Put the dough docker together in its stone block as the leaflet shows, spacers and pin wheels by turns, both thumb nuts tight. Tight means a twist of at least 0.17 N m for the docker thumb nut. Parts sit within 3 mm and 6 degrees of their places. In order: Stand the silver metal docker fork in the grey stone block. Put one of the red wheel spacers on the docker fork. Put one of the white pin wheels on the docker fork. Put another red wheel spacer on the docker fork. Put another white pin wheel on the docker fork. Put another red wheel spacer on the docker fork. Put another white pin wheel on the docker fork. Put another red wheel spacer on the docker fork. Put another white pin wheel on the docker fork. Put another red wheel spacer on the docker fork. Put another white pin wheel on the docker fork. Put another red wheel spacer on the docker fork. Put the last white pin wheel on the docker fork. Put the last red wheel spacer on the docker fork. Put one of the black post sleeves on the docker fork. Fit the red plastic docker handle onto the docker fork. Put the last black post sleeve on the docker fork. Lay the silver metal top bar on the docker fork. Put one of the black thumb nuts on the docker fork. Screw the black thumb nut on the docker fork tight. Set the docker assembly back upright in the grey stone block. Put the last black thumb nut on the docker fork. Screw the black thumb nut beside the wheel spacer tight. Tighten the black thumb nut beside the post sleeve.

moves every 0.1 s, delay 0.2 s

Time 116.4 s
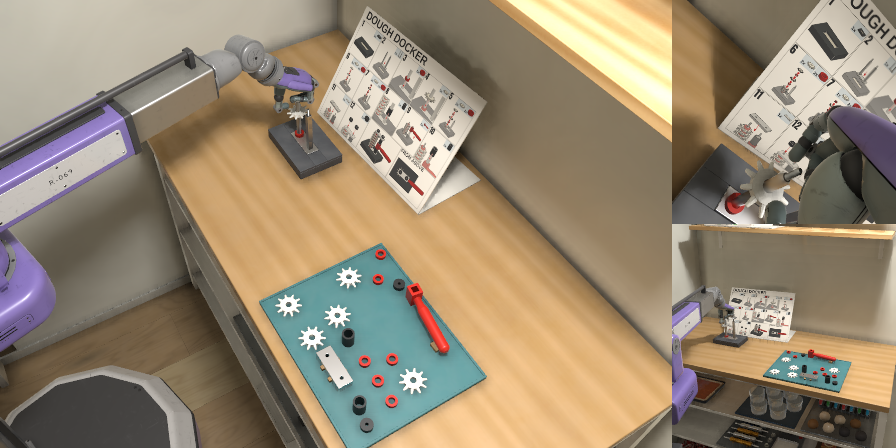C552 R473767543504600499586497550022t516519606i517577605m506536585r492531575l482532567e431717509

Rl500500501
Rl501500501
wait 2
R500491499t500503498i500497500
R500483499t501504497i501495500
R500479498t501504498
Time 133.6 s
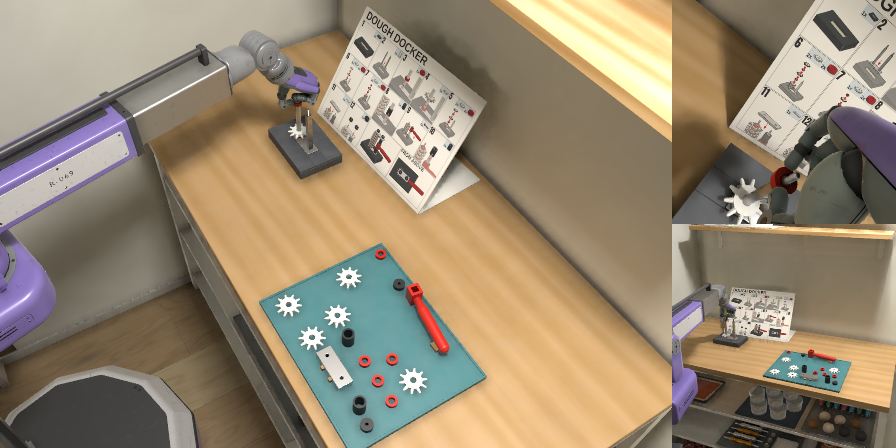C552 R474767544490599501586508551004t519530604i518565605m507533576r492529569l483531561e438715509

Rm500502505r499501506l499500506
Rt499497500m500502506r499501506l499501505
Rm500503507l499501504
Rm500501505r500501503l500501504
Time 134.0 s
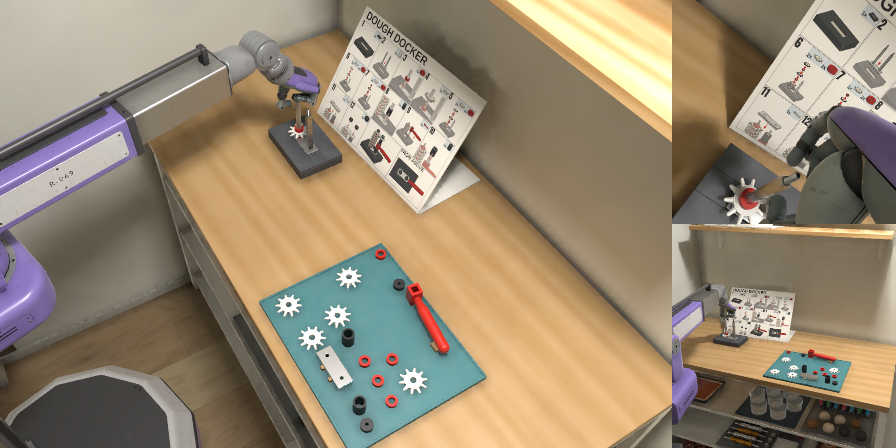C552 R474767544490599501586508551014t518524604i517571605m507533579r492530573l483531564e438715509

Rm500501503l500501504
Rm500501502l500501502
Rl500500501
Rl500500501
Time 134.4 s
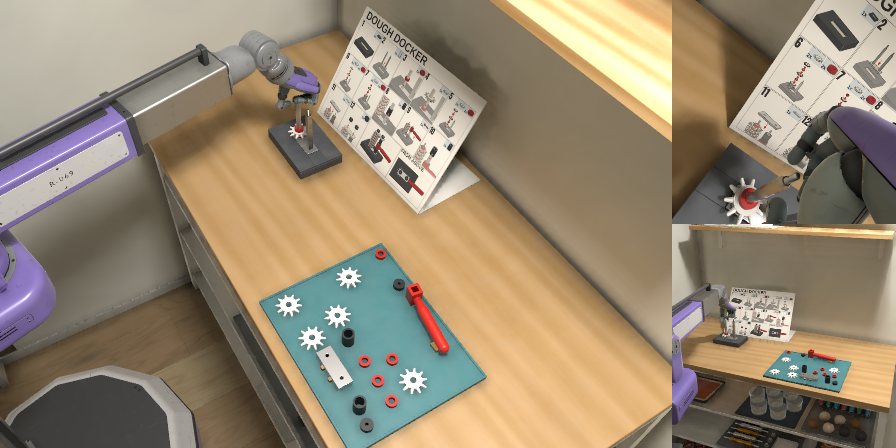C552 R474767544490599501586508551016t517523604i517572605m507536586r492531578l482533570e438715509

hold
R500497499t500498501i500502500
R500491499t499495502i499505500
R499484499i499506500
R499478498
R500478496
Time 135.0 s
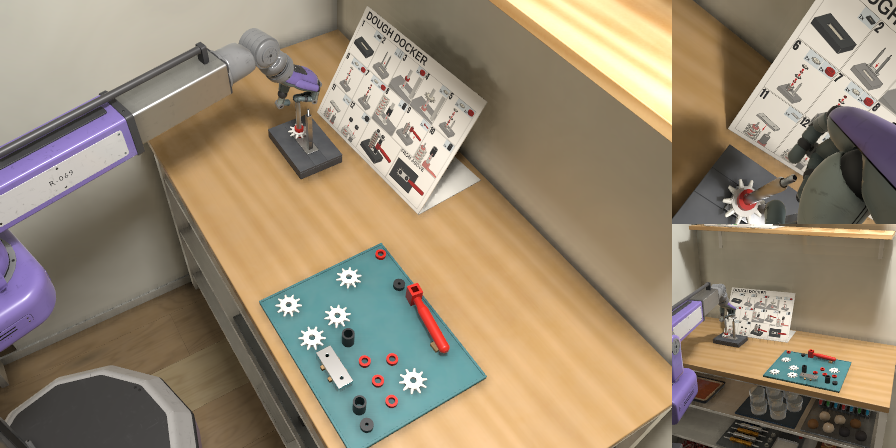C552 R474765544490599501586508551021t517520606i517576605m507536587r492531578l482532570e438714509

R503482488500500499500
R505487478500500497500
R508491465499500496500
R510494456499500495500
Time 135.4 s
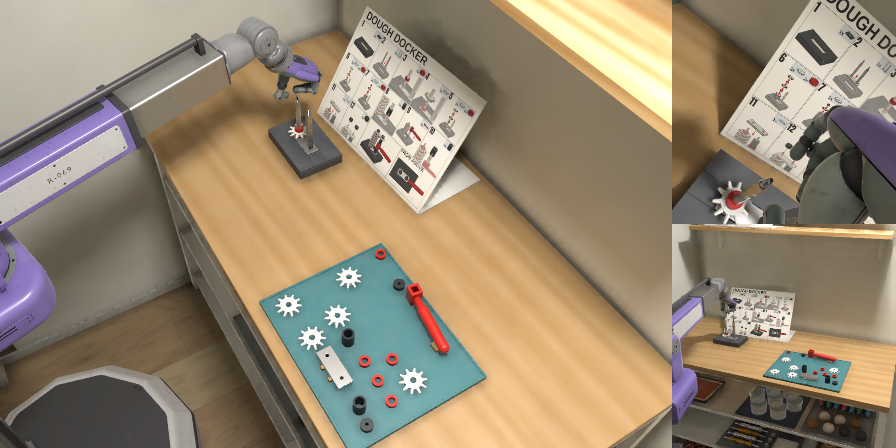C552 R474757541491600501586507551024t516518606i516579605m507536587r492531578l482532570e438707507

R512498452499500495500
R512502452500500495500
R513507452
R512511453
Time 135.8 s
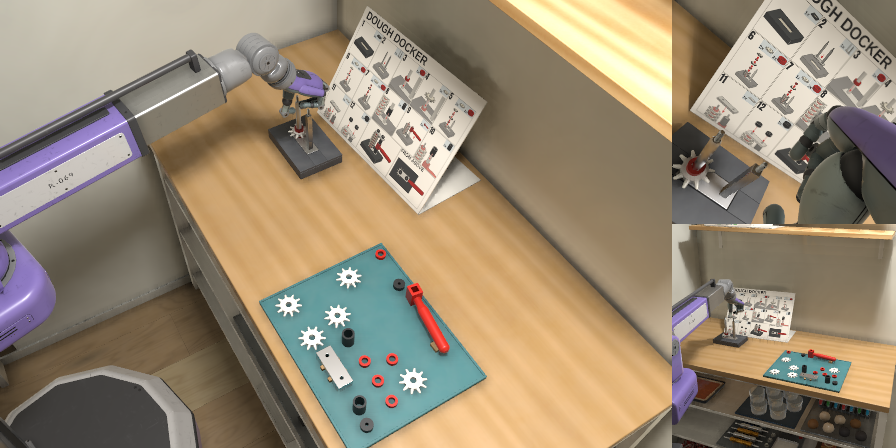C552 R479756524498600500586502551024t516518606i516579605m507536587r492531578l482532570e438707494

R512513453
R511513454
R512513453
R512513453
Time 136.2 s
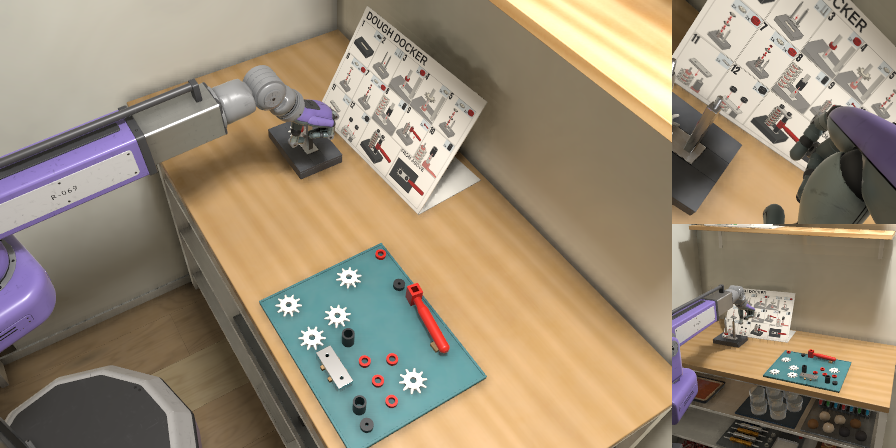C552 R485760505499600500586500551024t516518606i516579605m507536587r492531578l482532570e441711477

R512513453499500499500
R512512453
R512513453
R512514453
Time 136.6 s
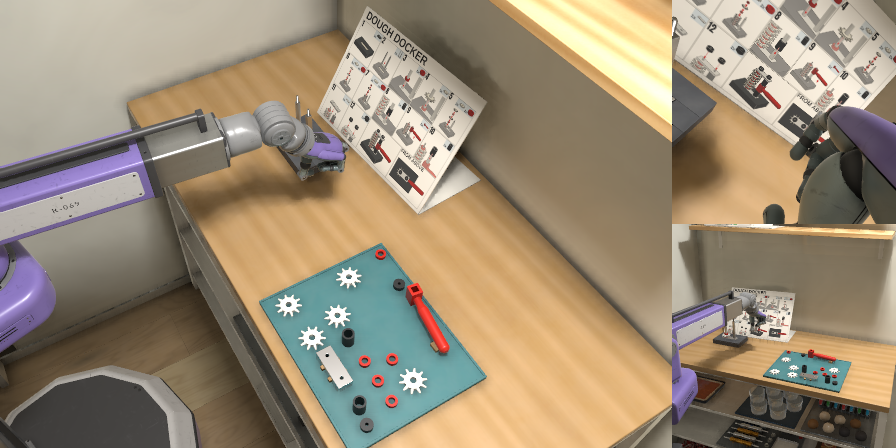C552 R490766487500600500586500551024t516518606i516579605m507536587r492531578l482532570e445715461

R512513452
R512512452
R512514452
R511514455
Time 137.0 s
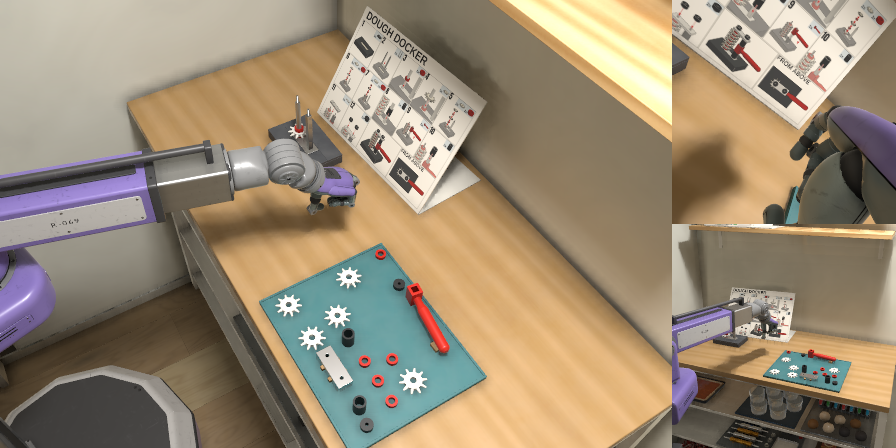C552 R496772468500600500586500551024t516518606i516579605m507536587r492531578l482532570e449720445

R510514459
R510515464
R508517472
R505518478
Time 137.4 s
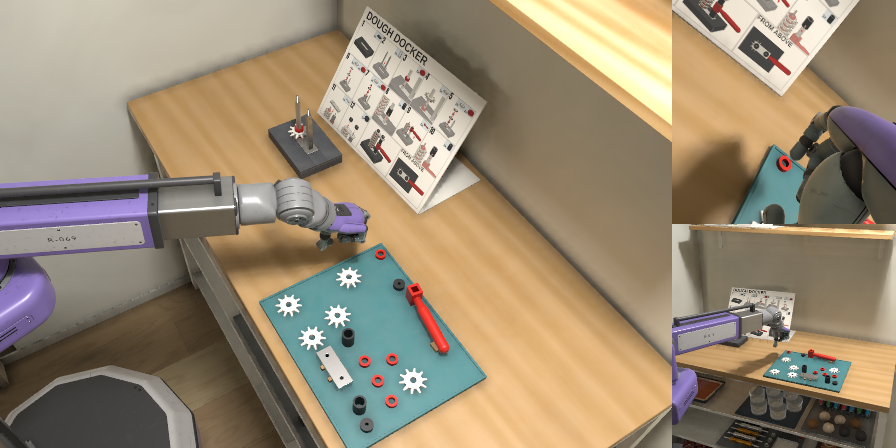C552 R501778450500600500586500551024t516518606i516579605m507536587r492531578l482532570e453725430

R503519483
R503518487
R502516492
R500515496
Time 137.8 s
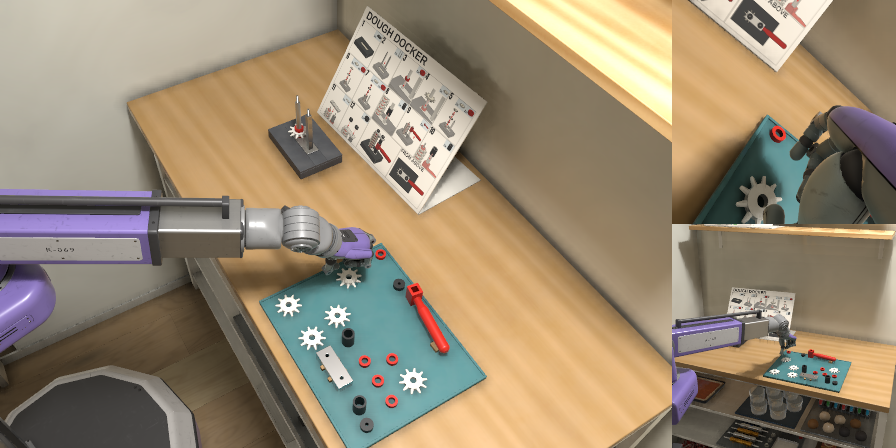C552 R503786441500600500586500551024t516518606i516579605m507536587r492531578l482532570e456731422

R500514499
R500512500
R499508500
R499502500
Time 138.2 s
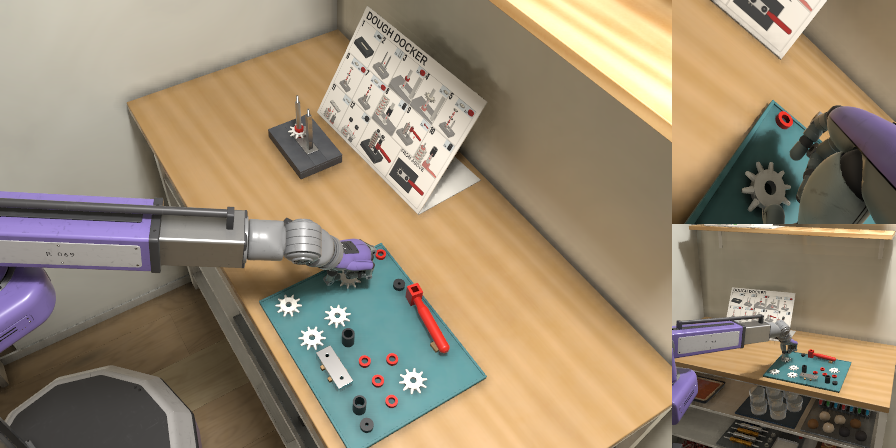C552 R504792440500600500586500551024t516518606i516579605m507536587r492531578l482532570e457737421

hold
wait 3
R499500501
hold
hold
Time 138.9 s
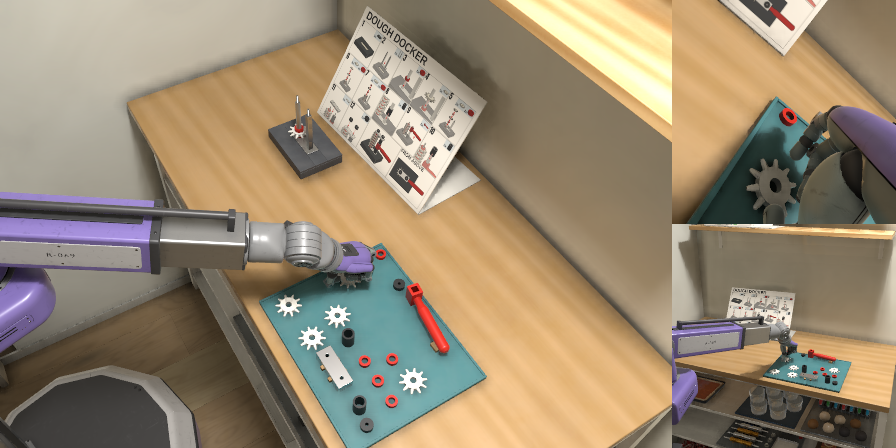C552 R504793440500600500586500551024t516518606i516579605m507536587r492531578l482532570e457739421

hold
R499501499
R499504498
R499506498
R499507499
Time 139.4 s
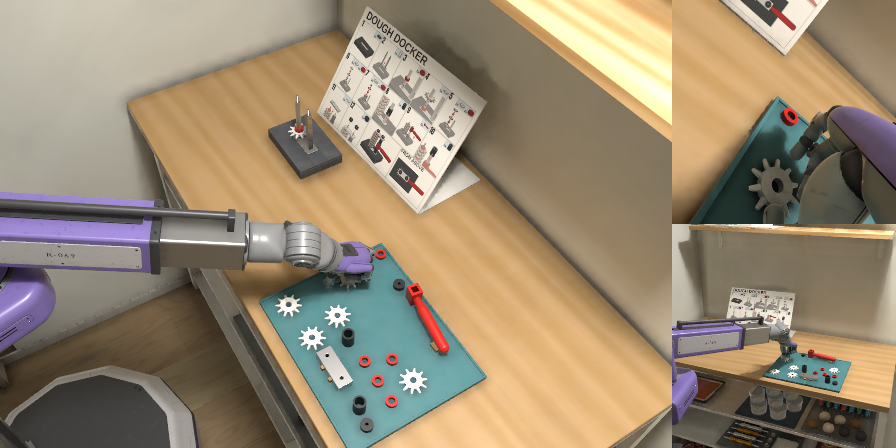C552 R503794440500600500586500551024t516518606i516579605m507536587r492531578l482532570e457739421

R499507499
R499506499
R499503500
hold
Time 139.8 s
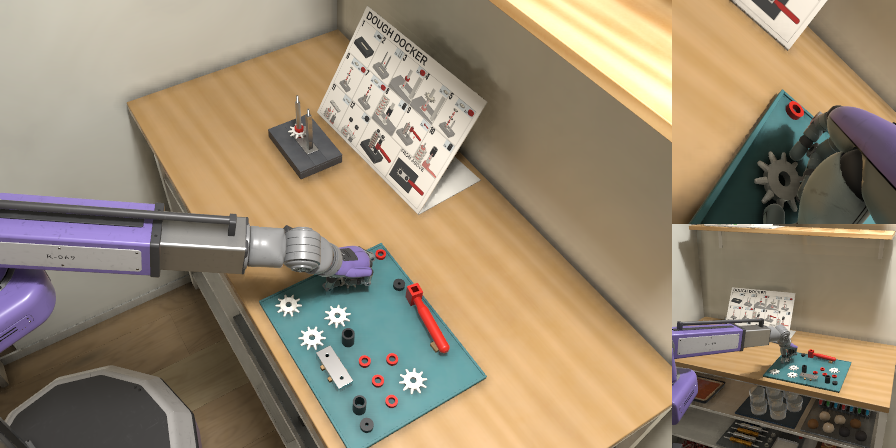C552 R503797440500600500586500551024t516518606i516579605m507536587r492531578l482532570e456742420

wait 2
Rt501503499i501497500
Rt501504498i501495500
R500501500t501504498
Rt500504499i500495500
Rt500505499
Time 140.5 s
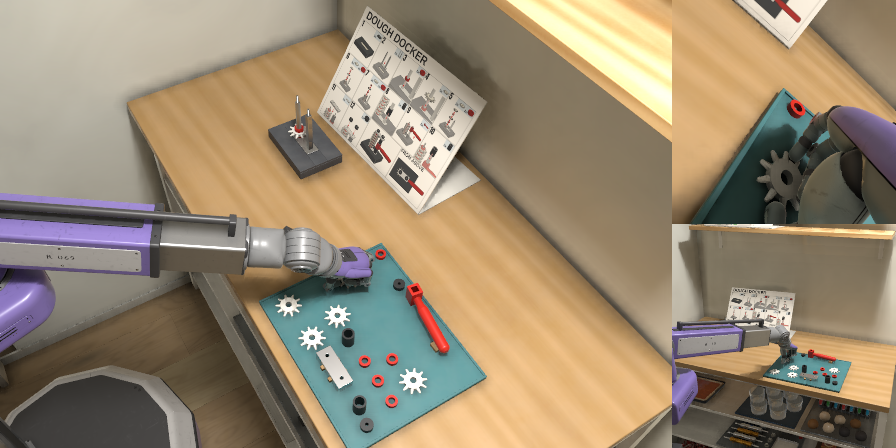C552 R503797440500600500586500551021t517521605i517577605m507536587r492531578l482532570e456742420

Ri500495501
Rt501504500
hold
Ri500500499
